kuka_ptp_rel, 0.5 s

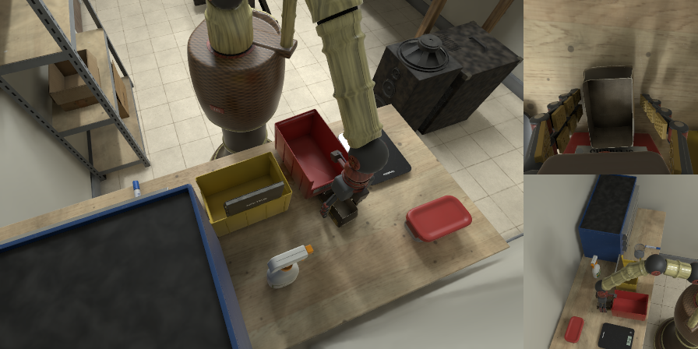R joints -54 44 18 77 0 41 2, 429 556 25, 0 0 -100, 79 -62 0, 92. Torso joints 330. Camera 830 490 807, -45 -21 -87, -41 91 -1

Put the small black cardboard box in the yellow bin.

GRIP(60.0)
